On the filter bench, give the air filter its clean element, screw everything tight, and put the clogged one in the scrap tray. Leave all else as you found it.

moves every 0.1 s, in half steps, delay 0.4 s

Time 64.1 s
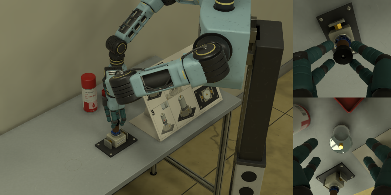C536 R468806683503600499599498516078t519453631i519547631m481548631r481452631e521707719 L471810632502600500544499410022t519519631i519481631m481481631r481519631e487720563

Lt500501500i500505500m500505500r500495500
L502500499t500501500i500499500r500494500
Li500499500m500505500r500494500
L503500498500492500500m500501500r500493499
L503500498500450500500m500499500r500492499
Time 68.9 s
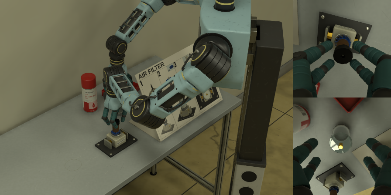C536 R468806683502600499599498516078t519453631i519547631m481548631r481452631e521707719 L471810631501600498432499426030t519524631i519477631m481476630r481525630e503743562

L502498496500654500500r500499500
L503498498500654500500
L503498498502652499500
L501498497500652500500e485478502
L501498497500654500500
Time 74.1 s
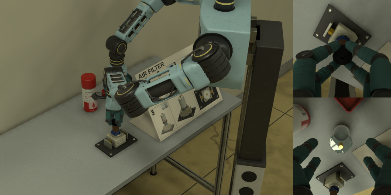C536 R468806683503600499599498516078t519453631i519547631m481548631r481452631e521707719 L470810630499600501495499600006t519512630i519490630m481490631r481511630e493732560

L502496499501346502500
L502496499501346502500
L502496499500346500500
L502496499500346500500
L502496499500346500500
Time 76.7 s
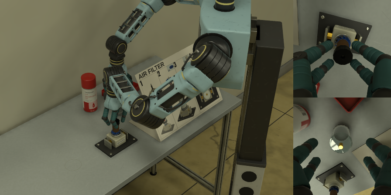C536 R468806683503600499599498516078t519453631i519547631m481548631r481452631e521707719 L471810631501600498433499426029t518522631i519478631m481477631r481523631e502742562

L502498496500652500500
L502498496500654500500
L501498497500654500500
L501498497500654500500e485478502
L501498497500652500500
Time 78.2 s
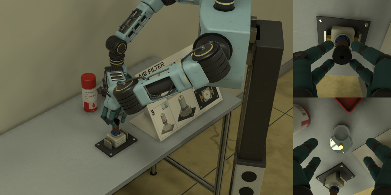C536 R468806683503600499599498516078t519453631i519547631m481548631r481452631e521707719 L470810631500600501578500562027t518522631i519478631m481478631r481522631e490726562

L502498499500652500500
L503498498500654500500
L503498498500646500500
L502500496500606500500
hold
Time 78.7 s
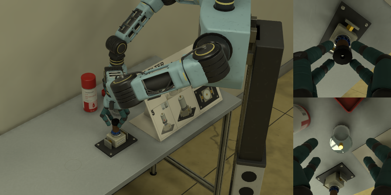C536 R468806683503600499599498516078t519453631i519547631m481548631r481452631e521707719 L470810632501600501591499459027t518522631i519478631m481478631r481522631e488722562

L501500497500522500500
hold
L502498499
hold
Lt500496500i500505500m500505500r500495500
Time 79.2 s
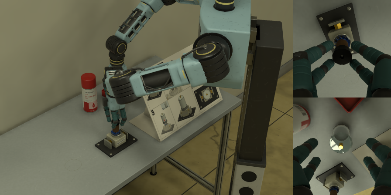C536 R468806683503600499599498516078t519453631i519547631m481548631r481452631e521707719 L471810631502600500545499411027t518522631i519478631m481478631r481522631e487720563

hold
L502500499t500496500i500505500m500505500r500495500
Lt500496500i500505500m500505500r500495500
Lt500496500i500505500m500505500r500495500
Lt500496500i500505500m500505500r500495500
L502498499500498500500t500495500i500505500m500505500r500499500
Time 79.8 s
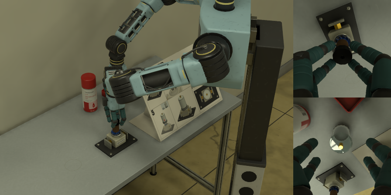C536 R468806683503600499599498516078t519453631i519547631m481548631r481452631e521707719 L471810632502600500545499411020t518518631i519483631m481482631r481518631e487720563

Lt500501500i500505500m500501500
Lt500498499i500504498m500504498r500495498
Lt500495497i500508496m500509496r500490496
L503500498500474500500t500491496i500512494m500513494r500485494
L503498498500428500500t500492497e505514497
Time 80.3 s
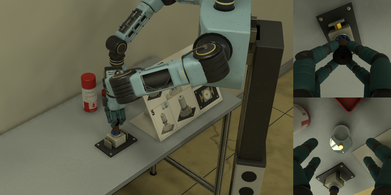C536 R468806683503600499599498516078t519453631i519547631m481548631r481452631e521707719 L471810632502600500545499411011t518514631i519488632m481487632r481515632e487720564

L503496498500384500500
L503496498500360500500
L502496499500350500500
L503496501500348500500
L503496501501346502500
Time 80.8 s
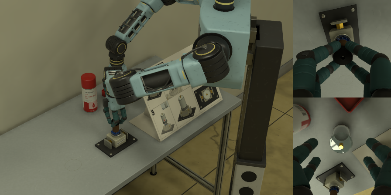C536 R468806683503600499599498516078t519453631i519547631m481548631r481452631e521707719 L470810632502600500571499430006t519512630i519490630m481490630r481512630e487721563

L503496501501346502500
L503496501501346502500
L503496501500346500500
L503496501500346500500
L503496501500346500500e516526499
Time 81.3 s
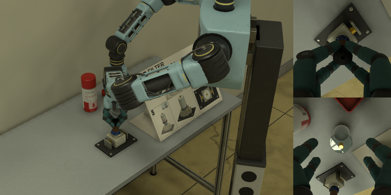C536 R468806683503600499599498516078t519453631i519547631m481548631r481452631e521707719 L469810631501600502596499530005t519512630i519490630m481490630r481512630e489725562

L501496502500346500500
L501496502501346502500
L501496502499346503500
L501498502498346501500
L501498502500346500500
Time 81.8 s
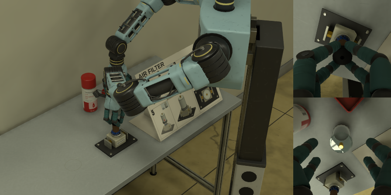C536 R468806683503600499599498516078t519453631i519547631m481548631r481452631e521707719 L470810630499600501517499599005t519511630i519490630m481489630r481511630e492730561

L501498502500346500500
L501496502501346502500
L501496502500346500500
L501496502500346500500
L501496502500346500500e527530509
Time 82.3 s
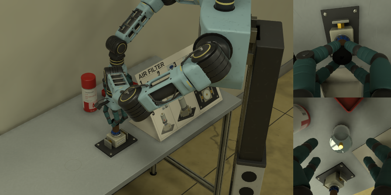C536 R468806683503600499599498516078t519453631i519547631m481548631r481452631e521707719 L471810630499600499420499560005t519511629i519490630m481489630r481511630e495734561

L501496502500346500500
L500496500498346501500
L500496500498346501500
L500496500498346501500
L500496500501372502500
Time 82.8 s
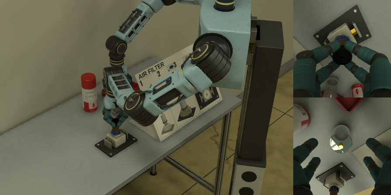C536 R468806683503600499599498516078t519453631i519547631m481548631r481452631e521707719 L471810630500600498410500456005t519511629i519490630m481489630r481511630e500740561

L502496499501420502500
hold
hold
hold
hold
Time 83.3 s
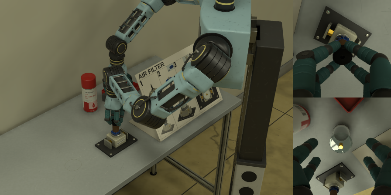C536 R468806683503600499599498516078t519453631i519547631m481548631r481452631e521707719 L471810631502600499485499401005t519511630i519490630m481490630r481511630e505745563

Lt499497499i500508497m500508497r500492497
Lt500499500i500503499m500503499r500497499
L502498499t500501500i500499500m500499500r500501500
L502498499500508500500t500503500i500497500m500497500r500503500
L502498499500548500500t500505500i500495500m500495500r500505500
L502498499500596500500t500510500i500489500m500489500r500509499
L502498499500632500500t499511501i500488501m500488501r500510500
L501500497500646500500i500492501m500493501r500506500
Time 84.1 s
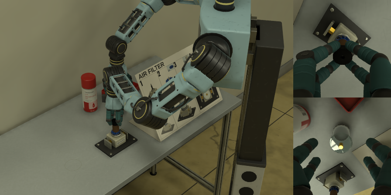C536 R468806683503600499599498516078t519453631i519547631m481548631r481452631e521707719 L471809631501600499488499401008t519513630i519489630m481488630r481513631e506745563

L501500497500652500500t499502501i500497501
L502500496500652500500t500498500r500500501
L502498496500654500500i500501500r500499500
L502498496500654500500
L502498496499654498500e481478500
